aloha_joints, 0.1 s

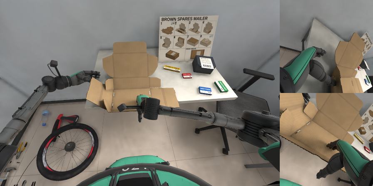R joints 42 38 -75 122 11 -81 82, 387 -31 19, -2 11 -99, 100 -2 -2, 96, tips 15 -12 123, 21 104 125, 4 105 124, -12 107 122, -28 104 102. L joints 33 37 -24 65 108 -51 16, 594 209 76, -2 -96 -26, -95 -7 32, 96, tips 15 13 123, 21 -106 124, 4 -106 126, -12 -107 122, -28 -104 102. Torso joints 271. Base. Head -5 48. Camera 116 -7 536, 59 -6 -80, -9 -100 1
[0.569, 0.642, -0.420, 1.131, 1.884, -0.889, 0.285, 1.00, 0.015, 0.013, 0.123, 0.021, -0.106, 0.124, 0.004, -0.106, 0.126, -0.012, -0.107, 0.122, -0.028, -0.104, 0.102, 0.739, 0.666, -1.313, 2.122, 0.194, -1.407, 1.427, 1.00, 0.015, -0.012, 0.123, 0.021, 0.104, 0.125, 0.004, 0.105, 0.124, -0.012, 0.107, 0.122, -0.028, 0.104, 0.102, 0.271, 0.000, 0.000, 0.000, -0.087, 0.836]

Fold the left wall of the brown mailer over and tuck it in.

[0.615, 0.630, -0.500, 1.143, 1.878, -0.877, 0.336, 1.00, 0.015, 0.012, 0.123, 0.021, -0.106, 0.125, 0.004, -0.106, 0.126, -0.012, -0.107, 0.122, -0.028, -0.104, 0.102, 0.737, 0.665, -1.311, 2.105, 0.217, -1.396, 1.419, 1.00, 0.015, -0.012, 0.123, 0.021, 0.106, 0.124, 0.004, 0.107, 0.126, -0.013, 0.107, 0.122, -0.028, 0.104, 0.102, 0.270, 0.000, 0.000, 0.000, -0.087, 0.836]
